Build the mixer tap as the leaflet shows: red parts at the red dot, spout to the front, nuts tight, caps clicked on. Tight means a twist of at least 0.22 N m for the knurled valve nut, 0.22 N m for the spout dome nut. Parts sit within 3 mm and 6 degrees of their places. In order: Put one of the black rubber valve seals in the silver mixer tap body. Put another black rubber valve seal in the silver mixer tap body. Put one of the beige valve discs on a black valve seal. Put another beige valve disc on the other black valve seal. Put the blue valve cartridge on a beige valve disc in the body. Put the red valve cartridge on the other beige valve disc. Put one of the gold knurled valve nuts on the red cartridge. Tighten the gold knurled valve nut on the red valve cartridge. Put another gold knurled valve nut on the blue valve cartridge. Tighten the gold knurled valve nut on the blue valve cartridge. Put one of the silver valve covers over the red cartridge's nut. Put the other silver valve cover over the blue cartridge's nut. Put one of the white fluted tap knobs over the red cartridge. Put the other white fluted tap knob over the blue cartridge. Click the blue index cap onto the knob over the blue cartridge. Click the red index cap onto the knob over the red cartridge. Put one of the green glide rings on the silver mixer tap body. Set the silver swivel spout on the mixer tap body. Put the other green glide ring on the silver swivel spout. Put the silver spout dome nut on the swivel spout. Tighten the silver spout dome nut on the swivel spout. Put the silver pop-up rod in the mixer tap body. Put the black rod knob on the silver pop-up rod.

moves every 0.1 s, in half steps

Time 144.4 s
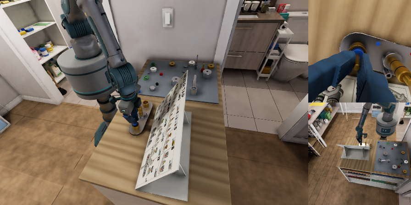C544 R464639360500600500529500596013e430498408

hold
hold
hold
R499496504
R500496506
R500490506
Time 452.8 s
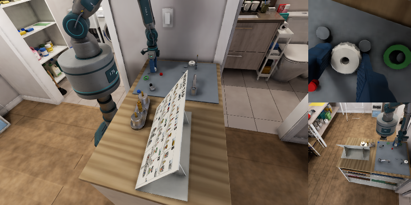C544 R486652494500600500524500597044e462496489

R498496499500500500504
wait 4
R498494499
R498490499
R498484500
R498476499
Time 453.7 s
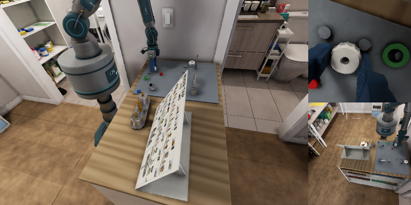C544 R486650494500600500524500597044e461495489

R497466495
R495460489500498500500
R490462476499486502500
R485468462499476502500
R484476450500468500500
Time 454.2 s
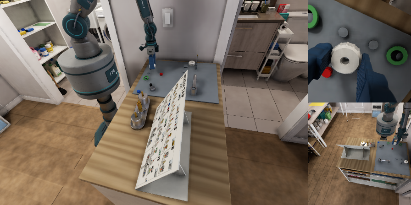C544 R485642488500600500512500599044e455488485

R484482446500464500500
R483484443500462500500
R483484444498462500500
R481484443498464500500
R481486443500464500500
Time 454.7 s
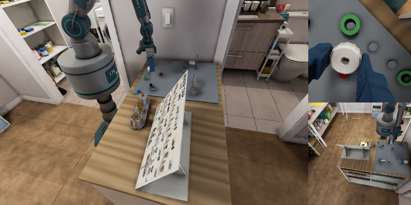C544 R481638475500600500481500598044e451483475

R483486444500462500500
R484486444498462499500
R484484443497462501500
R482484445497464501500
R484486444500464500500
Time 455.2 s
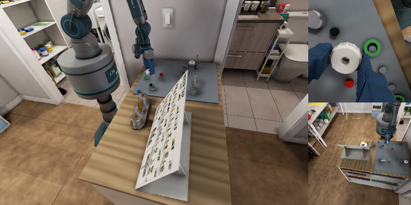C544 R477635459500600500446500584044e447480465

R484486446500462500500
R483486444500462500500
R483486445497462500500
R483486445497462500500
R483486447497462500500
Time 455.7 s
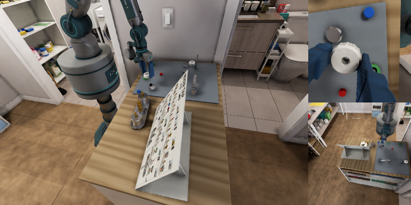C544 R473632446500600500422500563044e442478456

R483488444500464500500
R484490443500464500500
R486492443498462501500
R487494444497462499500
R485496445498466501500
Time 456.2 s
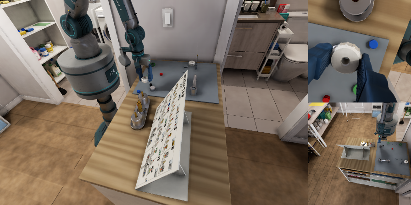C544 R469630429500600500405500530044e437478447

R486496448498472501500
R487496454498482501500
R489498460
R491498467
R493496475
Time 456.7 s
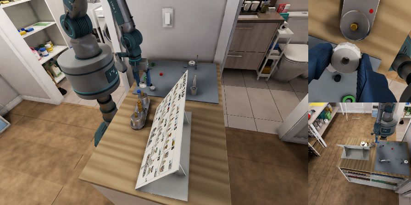C544 R467630418500600500402500520044e435479440

R495496485
R496496493
R498498498
hold
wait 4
R499496504
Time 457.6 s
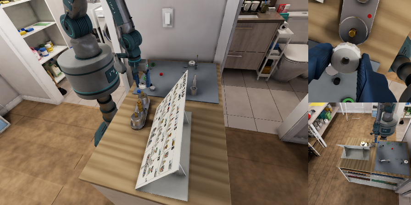C544 R466630416500600500402500520044e434479439

R499496506
hold
R498498502
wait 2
R498498498
R497498495
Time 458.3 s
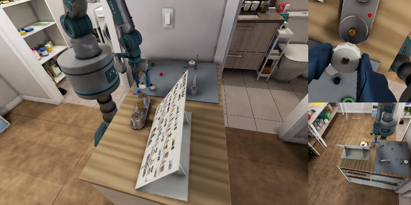C544 R466630416500600500402500520044e434479439

R496498491
R498498490
R498498490
R498498490
R498498490
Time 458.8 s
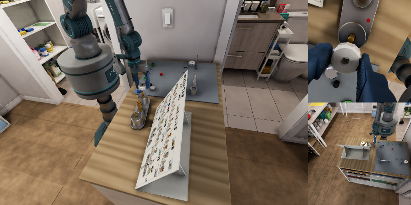C544 R466630413500600500402500520044e434479437

R498498490
R496498491
R496498491
R496498491
R496498491
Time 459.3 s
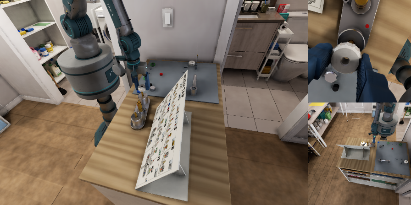C544 R466630410500600500402500520044e434480435

R496498493
R496500493
R497500495
R499500496
R500500498
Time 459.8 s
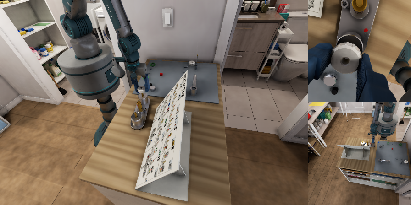C544 R465631408500600500402500520044e433481434

R498500500
R498500500
R498500502
R498500502
R498500502
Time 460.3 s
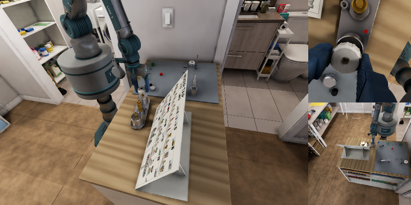C544 R465632407500600500402500520044e434481433

hold
R498500502
hold
R498500502
R498500502
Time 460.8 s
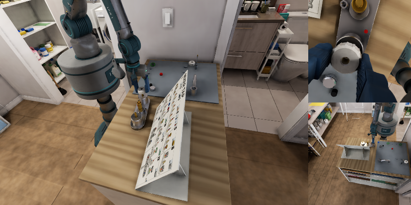C544 R465633407500600500402500520044e434481433

R498502502
R498502502
R498504502
R498504502
R498506502
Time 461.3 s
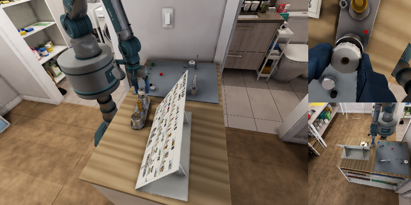C544 R465634407500600500402500520044e435482432

R498506502
R498506502
R498506502
R498506502
R498506502
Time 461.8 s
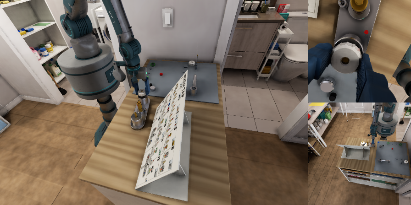C544 R465636407500600500402500520044e437484431

R498506502
R498504502
R498504502
R498504502
R498502502
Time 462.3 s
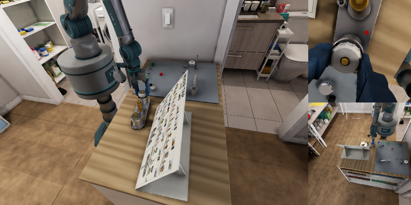C544 R465639407500600500402500520044e438486430

R500502502
hold
R498500502
hold
R498500502
R498500502
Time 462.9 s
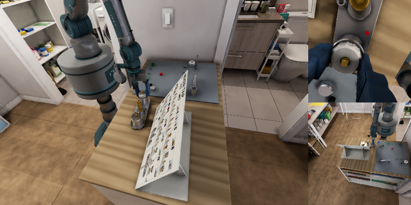C544 R465639407500600500402500520044e438486430

R498498502
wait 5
R498498502500500500515
R498498502500500500509
hold
hold
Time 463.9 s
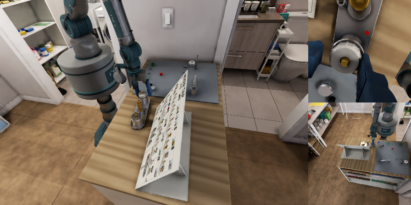C544 R465639407500600500402500520053e438486430

hold
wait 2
R498494502
R496488503500500498500
R495478503
R494468501
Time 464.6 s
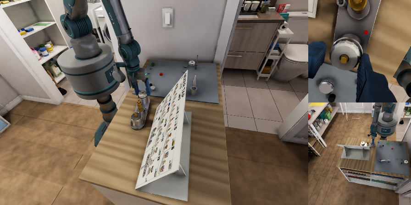C544 R464637407500600500402500520053e437485430

R499458504
R504448507
R519452525500498500500
R537464543500494500500
R552480559500490502500
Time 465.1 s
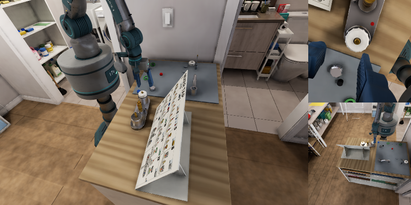C544 R470626413500600500401500517053e433478438

R561490564502488500500
R562494569502486500500
R560494570500486500500
R560492570500486500500
R560494569502486498500
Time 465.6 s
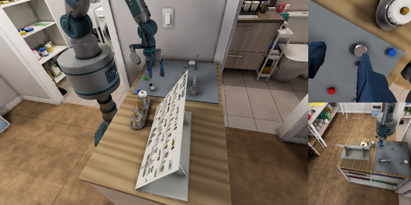C544 R487625431499600499400499505053e440479449

R560494569502486498500
R560494568502486498500
R560494568502484498500
R559494569502484500500
R559494569500486500500
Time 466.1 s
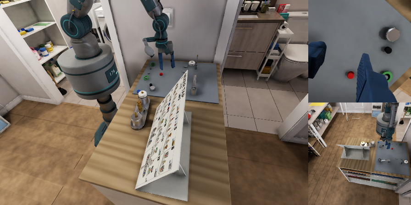C544 R503624449499600500400499491053e448482460

R559492567500486498500
R559494565502486498500
R560494564502486498500
R560496566502486498500
R561494566500486498500
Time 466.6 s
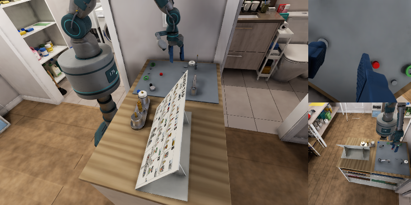C544 R519623467500600500402500478053e455487469

R560494566500488498500
R560494566500490498500
R559494565
R559494564
R558496565
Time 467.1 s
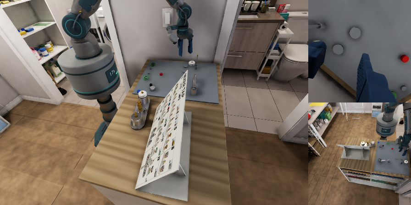C544 R536622484500600499404500473053e462495479

R559498563
R553514555
R547536540
R535554524
R523556515
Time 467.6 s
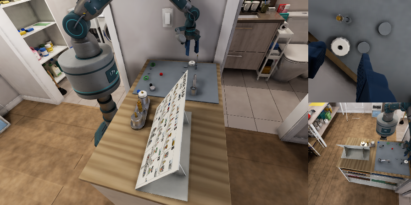C544 R548631496500600500404500473053e471508486

R514548508
R510536503
R506524500
R504514499
R500506500
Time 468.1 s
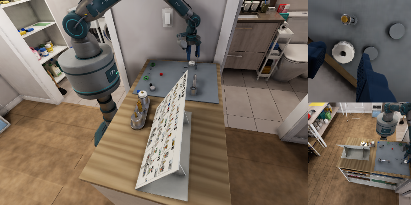C544 R551639497500600500404500473053e475516487

hold
hold
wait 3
R499496498
R497496495
hold
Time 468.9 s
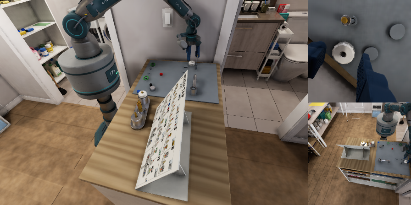C544 R551639496500600500404500473053e475516487

hold
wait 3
R498498499
R498500499
R498502499
R498504499
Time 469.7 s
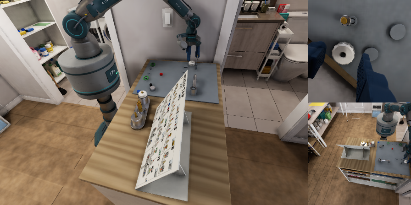C544 R551640496500600500404500473053e475517487

R498506501
R499506502
R499506502
R499508502
R499510502
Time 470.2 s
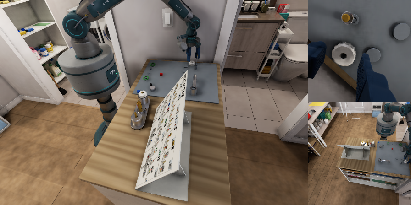C544 R551642497500600500404500473053e476519487

R499508502502500501500
R499508502
R498508499
R498508501
R499508502
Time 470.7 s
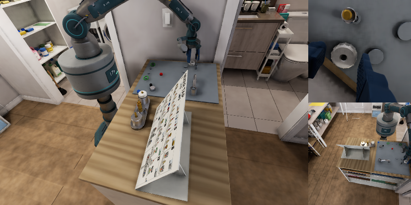C544 R552645498500600501404500473053e477521487

R500508500
R500508500
R498508499
R498508499500498500500
R498508499
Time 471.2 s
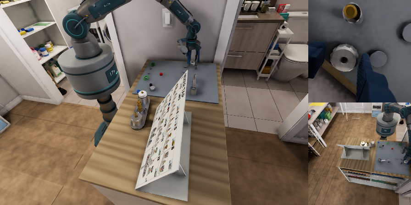C544 R552648498500600501404500472053e478524488

R498508499500500500500
R498508499
R499506498
R499504498
R499504498
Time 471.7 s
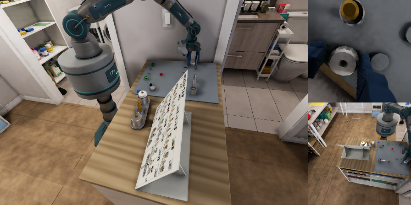C544 R552651498500600501404500472053e479526488

R498502499
R498500499
hold
hold
R498498499500500500485
hold
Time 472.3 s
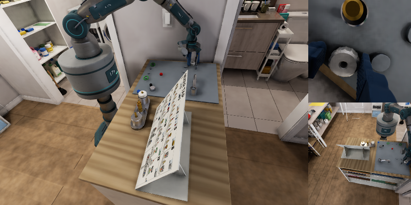C544 R553651498500600500404500472053e479527488

hold
R499496498
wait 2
R496496499500500500494
hold
R498496499
hold
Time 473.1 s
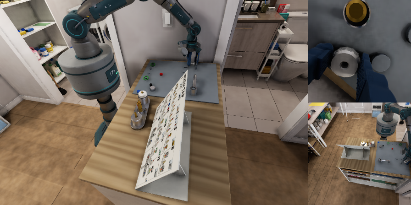C544 R553651498499600500404499472043e479527488

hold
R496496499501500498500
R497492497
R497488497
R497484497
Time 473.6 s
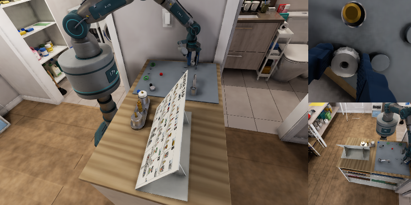C544 R553650498500600501404500472043e479526488

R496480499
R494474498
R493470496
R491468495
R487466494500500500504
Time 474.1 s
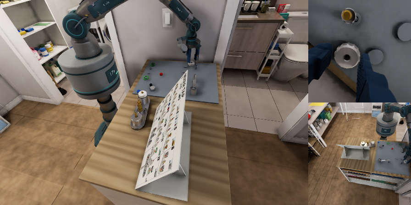C544 R552644498500600501404500472043e477521487

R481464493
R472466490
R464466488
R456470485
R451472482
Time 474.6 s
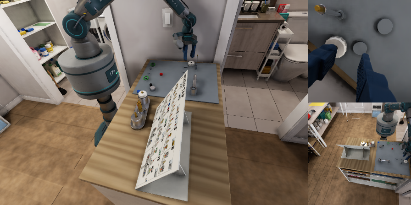C544 R543636495501600501404501472037e472510486

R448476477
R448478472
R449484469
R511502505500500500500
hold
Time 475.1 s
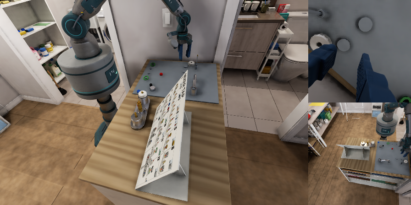C544 R538634492501600501404501472037e467502483

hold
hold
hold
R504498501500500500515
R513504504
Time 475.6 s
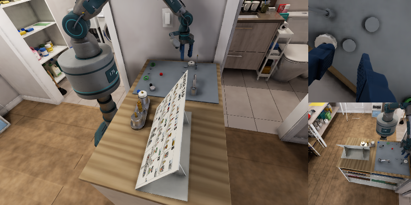C544 R539634493501600500404501472040e469505484

R523508509
R528508510
R532510511
R533512509
R527518508
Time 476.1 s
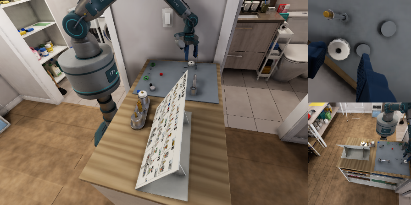C544 R547637495500600500404500472052e473512486

R520524504
R515522500
R507518498
hold
R499500498
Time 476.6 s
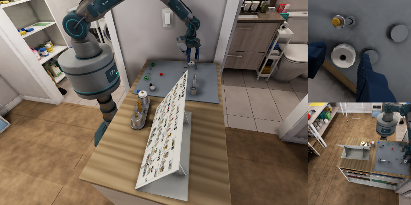C544 R550643496500600500404500472052e476519486

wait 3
R498498499
hold
R498500501500498500500
R498500501
R498502501500496500500
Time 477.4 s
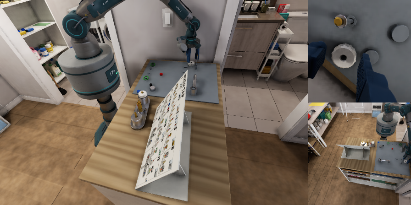C544 R551643496500600500404500471052e476519486

R498502499500494500500
R497504501500492500500
R499504502500492500500
R499506502500492500500
R497506501500492500500
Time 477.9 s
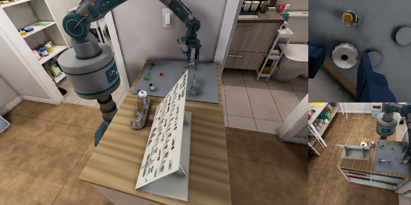C544 R551645497500600500406500465052e477521487

R497506501500492500500
R500504500501494498500
R500504500
R498504499
R497506501
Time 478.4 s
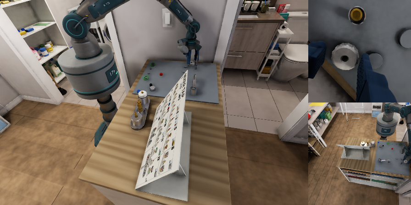C544 R551647497500600500408500461052e477522487

R498506499
R498506499
R498506499
R498506499
R498506499
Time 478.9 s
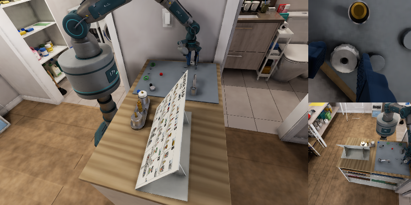C544 R552650498500600500408500461052e478524487

R498504499
R498504499
R498504499
R496504498
R496502498
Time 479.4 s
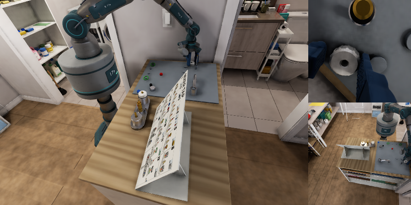C544 R552651498500600500408501461052e479525487

R496496498
hold
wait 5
R499498497
R503498499
hold
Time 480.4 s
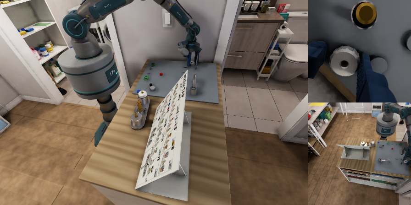C544 R552651498500600500408500461052e479526487

R502496501
hold
R500498500
hold
R498500499
